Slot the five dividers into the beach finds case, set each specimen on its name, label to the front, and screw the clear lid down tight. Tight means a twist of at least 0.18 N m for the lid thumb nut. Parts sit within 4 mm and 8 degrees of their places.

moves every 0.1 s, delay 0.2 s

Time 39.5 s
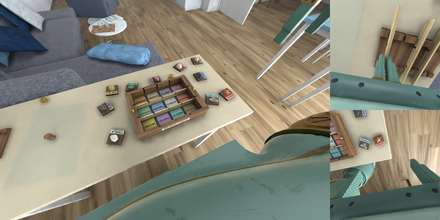C560 R589539326501600501592499540110e623490262 L348594274500600501406500466004e371532204

L520477505500517500500e501489498
L537480509500527500500
L552486512500533500500
L561492515499537500500
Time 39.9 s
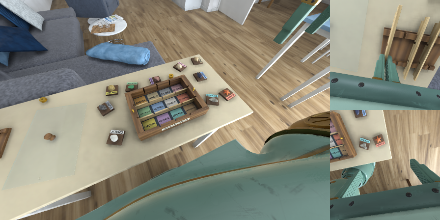C560 R589539326501600501592499540110e623490262 L353586276500600502401500483004e371528204

L564496516499539499500
L565498516500539499500
L565499515500539499500
L565500515500539499500
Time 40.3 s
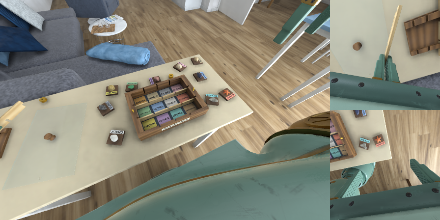C560 R589539326501600501592499540110e623490262 L379583282500600500407500537004e372526210

L565500516500539499500
L566500517500540499500e511489541
L566499516500540500500
L566499516500539500500
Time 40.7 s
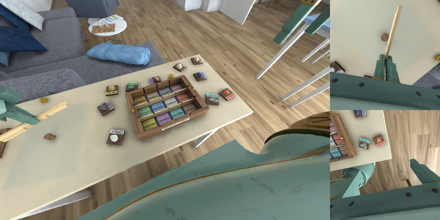C560 R589539326501600501592499540110e623490262 L406583288500600500441500581004e375522224

L566500516500539499500
L566500516500539499500
L566500517500540499500
L566500517500540499500
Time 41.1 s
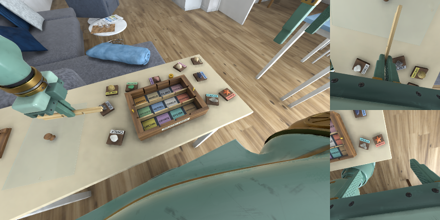C560 R589539326501600501592499540110e623489262 L434583294500600499495501600004e385518245

L566499517501539499500
L566500516501539499500
L565501516500539499500
L560502515500536499500
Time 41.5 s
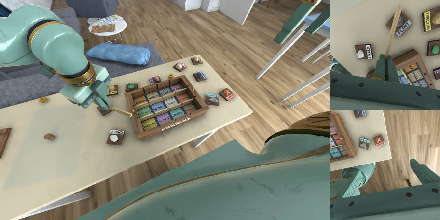C560 R589539326501600501592499540110e623489262 L461583301499600499550501586004e403516264

L553504513501532499500
L542507510501526499500
L530510508501519499500
L517514504500511499500
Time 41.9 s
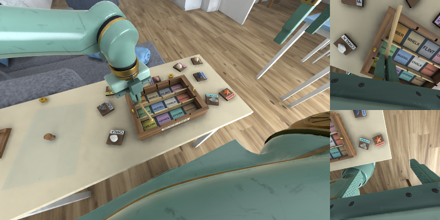C560 R589539326501600501592499540110e623489261 L484584306499600500586501552004e422516274

L506516501
L501511500
hold
hold
